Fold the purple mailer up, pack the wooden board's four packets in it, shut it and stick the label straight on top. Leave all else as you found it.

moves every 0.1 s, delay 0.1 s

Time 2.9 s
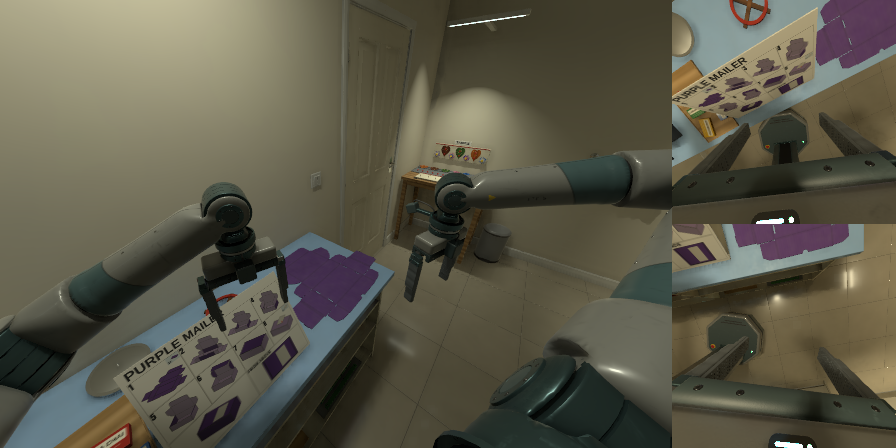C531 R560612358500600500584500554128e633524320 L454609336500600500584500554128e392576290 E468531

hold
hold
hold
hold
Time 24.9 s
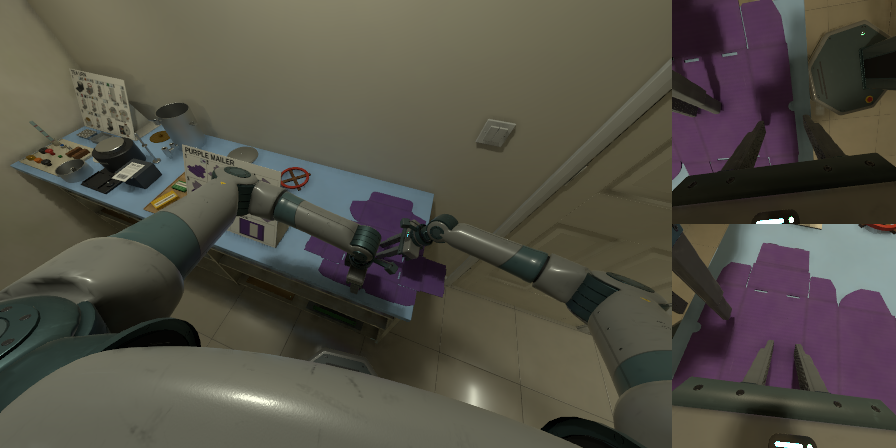C554 R541688357447583519534500594038e630607284 L518685326502600505466505406070e438597346 E512554

hold
hold
R501510493 L500499494503501498500
R501509488 L501499487506501497500
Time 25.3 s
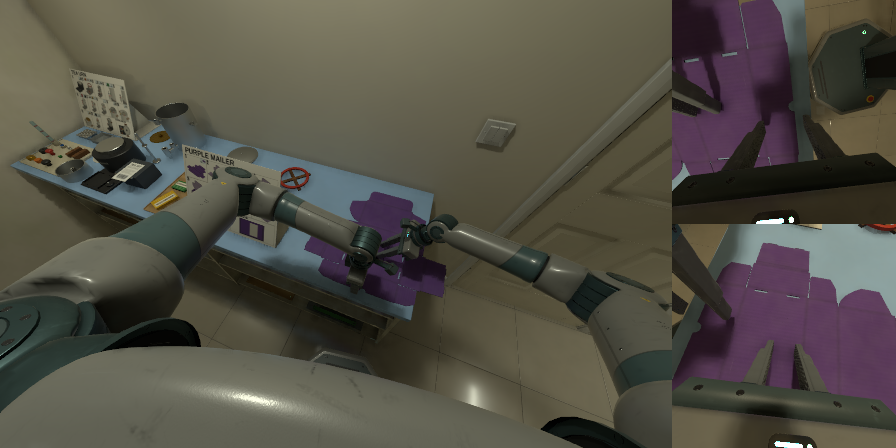C554 R541688357447583519534500594038e630607284 L518685326502600505466505406070e439597346 E512554

R502509481 L501499481509501496500
R503510473 L502499479511501496500e508510495
R504510469 L502499478511501496500
R504511469 L502498479511501496500
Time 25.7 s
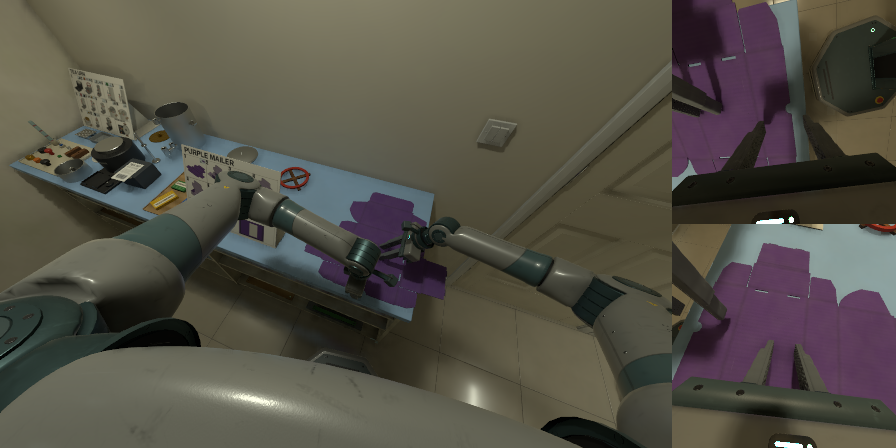C554 R541688354447583519534500594038e632607280 L519685320505599513466514407070e439600344 E512554

R503510471 L502499480510501496500
R503509474 L501499482510500497500
R502509480 L501499486507500498500
hold
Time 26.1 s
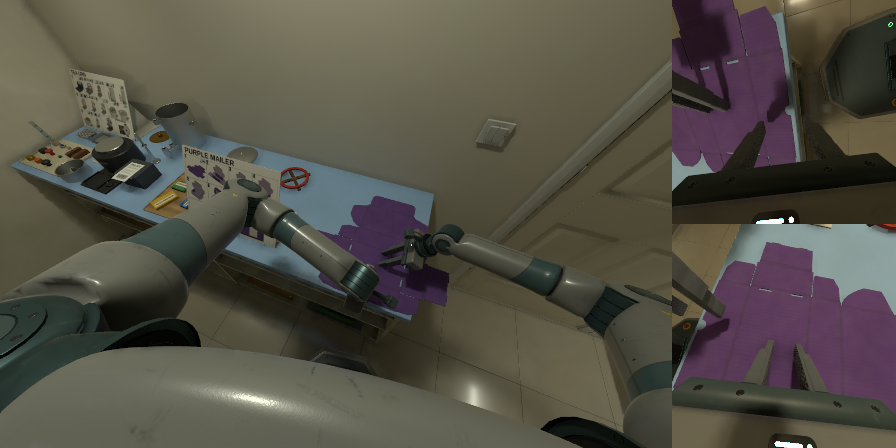C554 R542688347448583519534500594038e635607277 L520685314510596525466527410070e443604342 E512554

L499499496502500499500
L499500498
hold
hold
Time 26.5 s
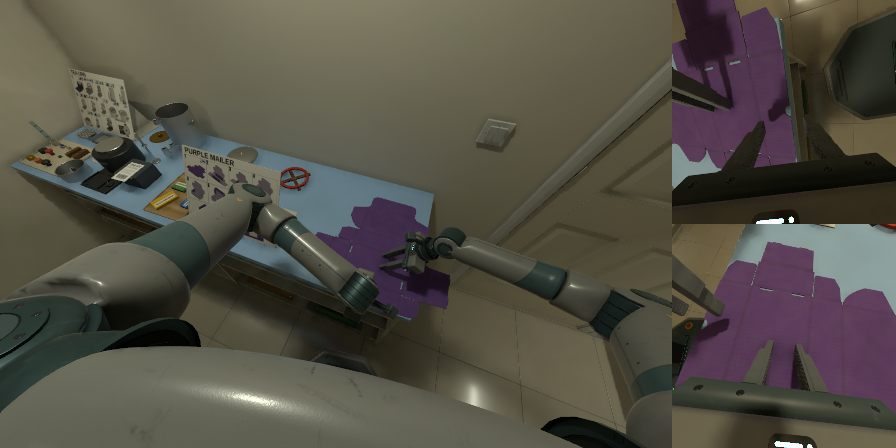C554 R543688345447583519534500594038e635607275 L520684312511595529466531411070e444606341 E512554

hold
R500508490 L499501500
R500508485 L498502500
R501508481e503500496 L498503500500501500500
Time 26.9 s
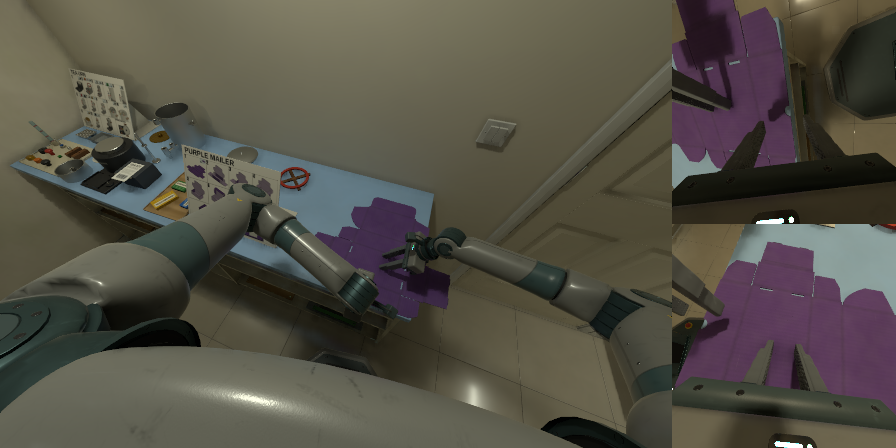C554 R543688345447583519533499594038e636607275 L520685312511595529466531411070e444606341 E512554

R501508480 L498503500
L497503500
R501507490 L497503501
R501501493 L497503501
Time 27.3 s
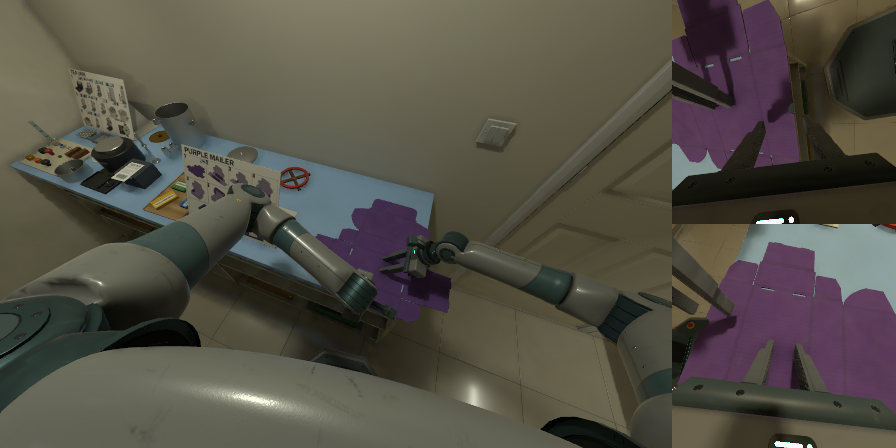C554 R543688341447583519534500594038e637606273 L519686312511595529466531411070e443606341 E512554

R499494497 L497503501
R493491508 L497502500
R487491521
R488496523
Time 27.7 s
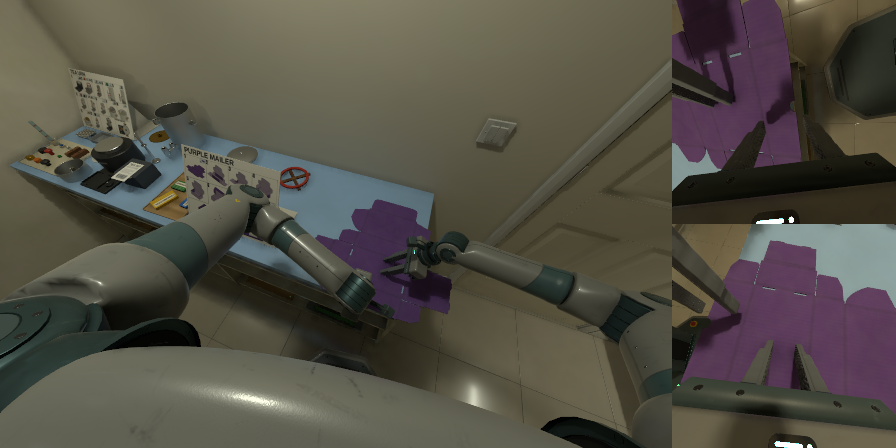C554 R543687340448584518533500594039e637605273 L518687313511595529466531411070e442607340 E512554

R493503517
R498508508
R499510502
R499511498
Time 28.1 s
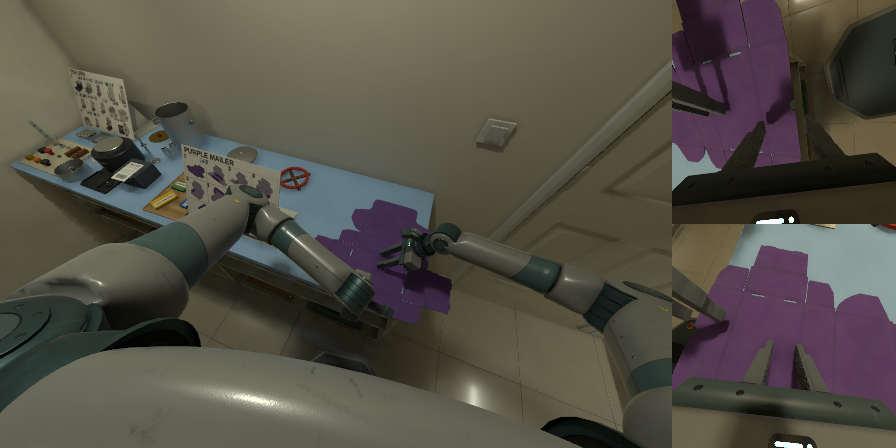C554 R540687347448584518533500594039e634606278 L518687313511595528466531411070e442607340 E512554

R498511495
hold
hold
hold
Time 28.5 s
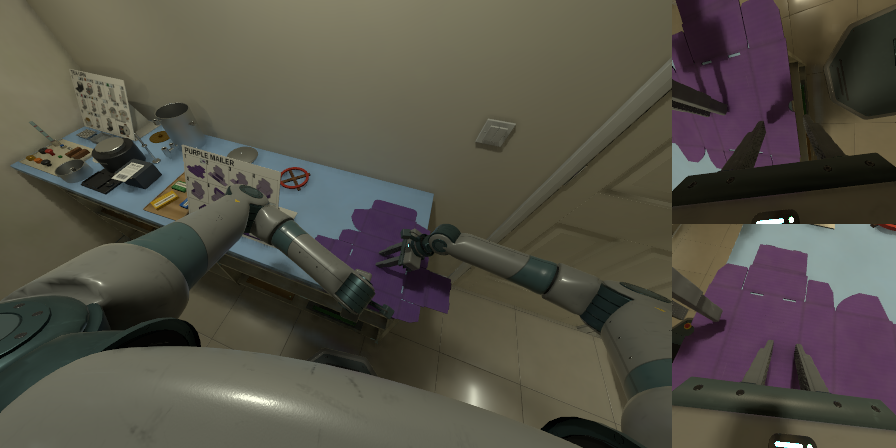C554 R540688348448583519533500594039e633607279 L518687313511595529465531411070e442607341 E512554

hold
hold
R498511495 L498504503
R498511494 L496509506
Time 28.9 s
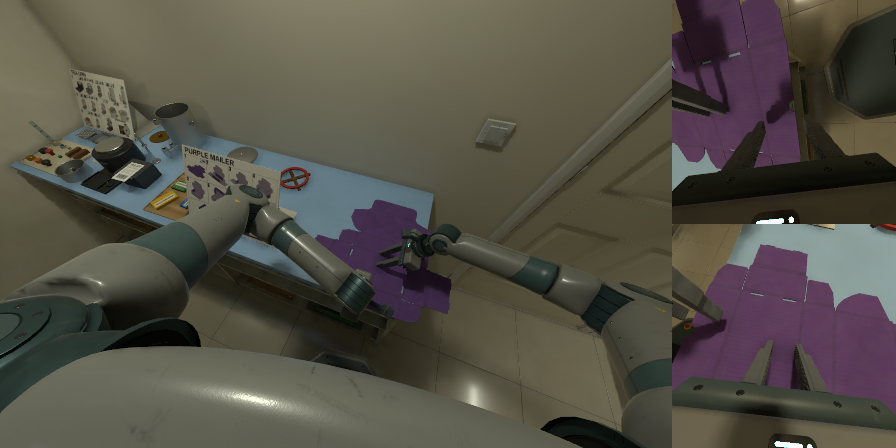C554 R540688348448583519533500594039e633607278 L518687313511595529465531411070e442607341 E512554

L497513508500501500500
L500512509
L503507510
L504501511
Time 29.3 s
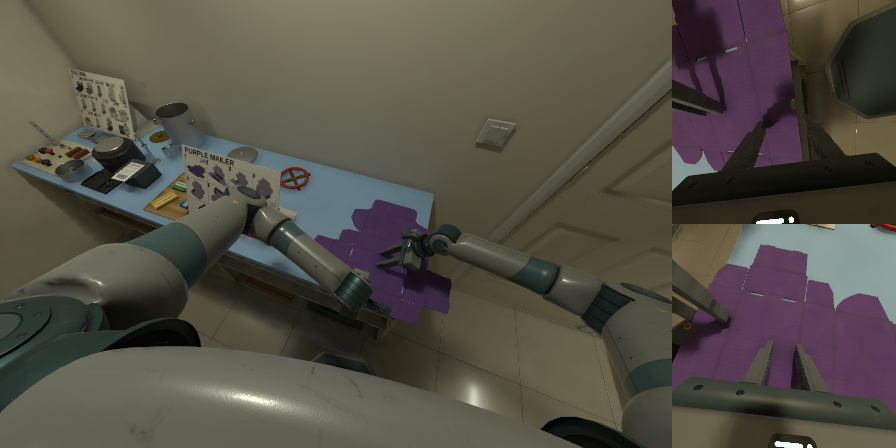C554 R540688347448583519533500594039e633607278 L518690315511595528465531412070e440607340 E512554

R498511493 L503495509
L502491507
R498511492 L501487507
R497511492 L502483508e502487507
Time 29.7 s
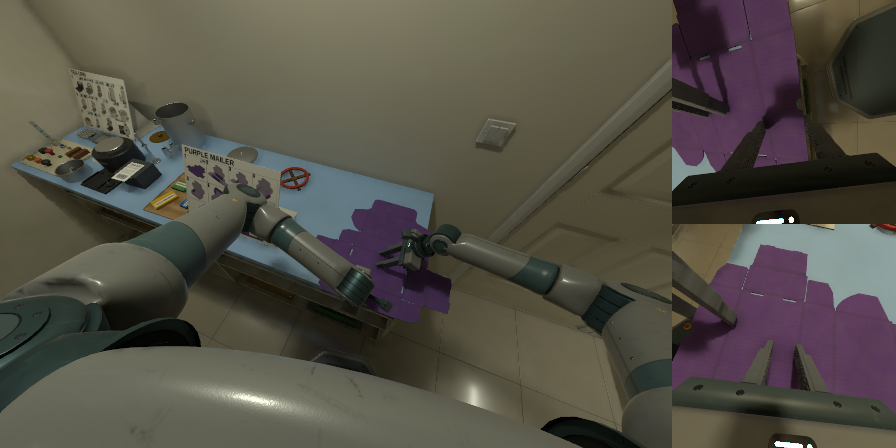C554 R540688348448583519533499594039e633607278 L519690318511595528465530411071e440606341 E512554

L502479509e502485508
L503477511501499500494e503483509
L505478512500499500500
L506480514499500501488
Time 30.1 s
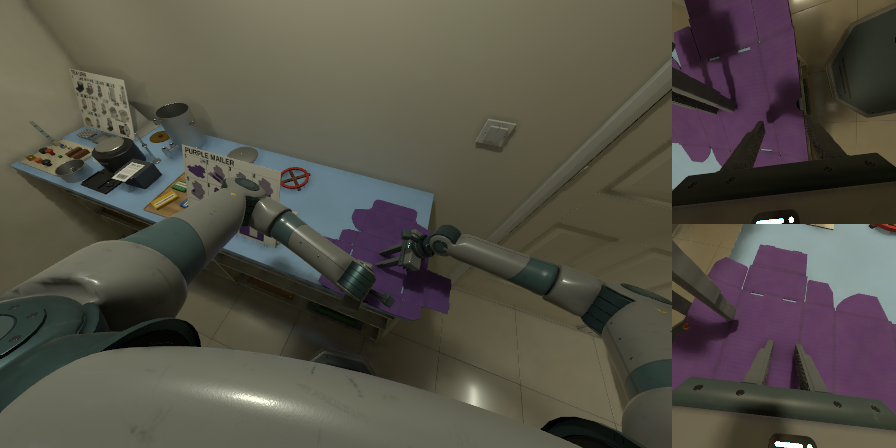C554 R540688348448583519533499594038e634607278 L519685319511596527464529411070e441602343 E512554

L506483515498500501500
L506484516498500501493
L507486517
L507488518502500499491
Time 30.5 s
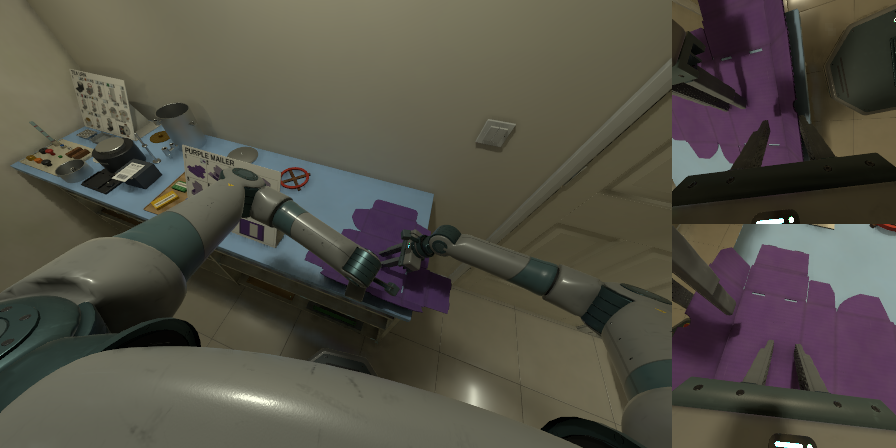C554 R540689347448583519533499594038e633607278 L521679323509597524464526410053e442597346 E512554

L508490521506500497500
L508491523509500496491
R498511494 L509496526512500495500
L510502528513500494493
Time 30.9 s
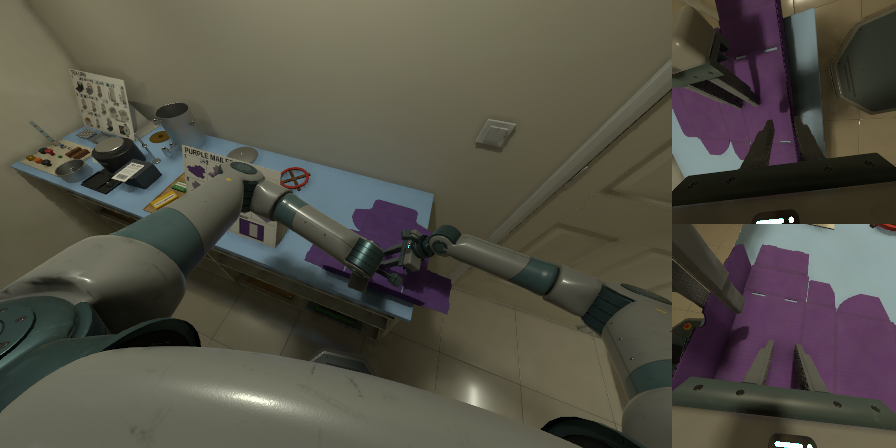C554 R540689347448583519533499594038e633607278 L523676328511595528464530411037e442594347 E512554

R498511495 L509509527
L508515524506499497500
R499511496 L506520521e503505498
L505523517
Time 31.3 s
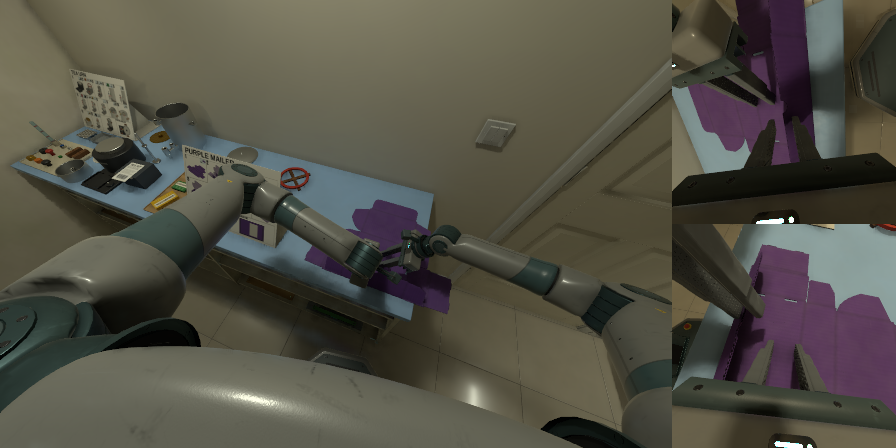C554 R540689347448583519533499594038e633607278 L526678337515591538466541415031e442596347 E512554

L503522512501500500500
L502523510
L502522509
L500517507501500500504
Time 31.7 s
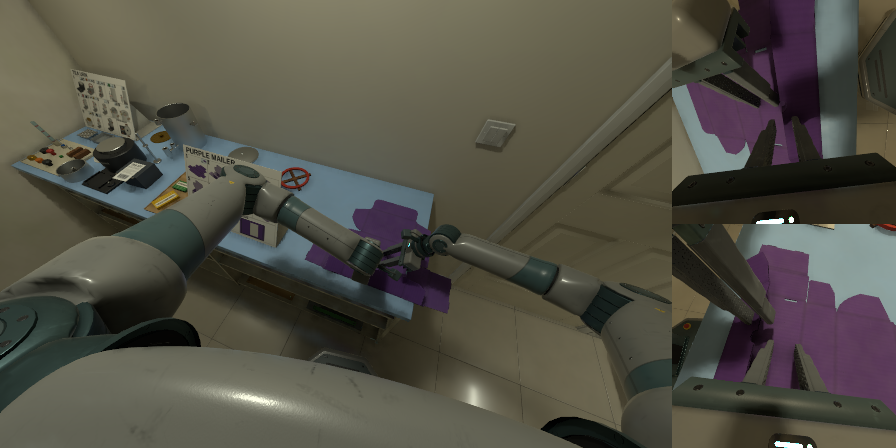C554 R541689349448583519533499594038e634607280 L528681341516591538467541415030e443596348 E512554

L498503501
L494488492501500500508
L491476481
L488468472
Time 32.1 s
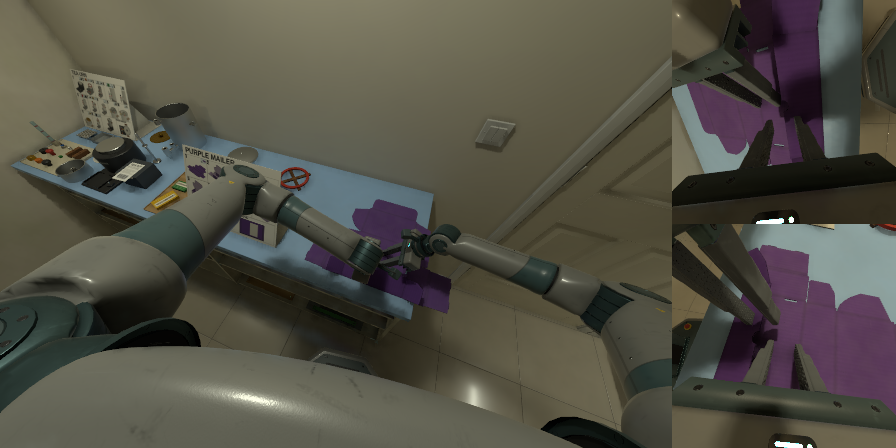C554 R540688348447583519533500594038e633607279 L527681340515591538467541415040e442596347 E512554

L488463470e502489504
R499509496 L489462475501498499500e502488505
R499498496 L493466488499490495500
R501485495 L496473502497481491505
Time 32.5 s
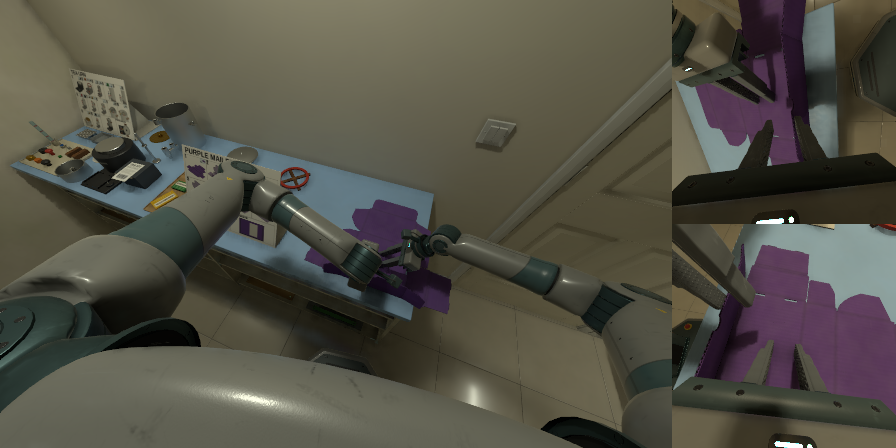C554 R540688347447583519533500594038e634607278 L524670332516591539467542416040e442594348 E512554

R513469494499500498500 L499485512496472487500
R527457498498502496515 L502496515495468484513
R542463510495506492500 L503507513495466483500
R548476525491509488515 L504514510495465482515e486533481
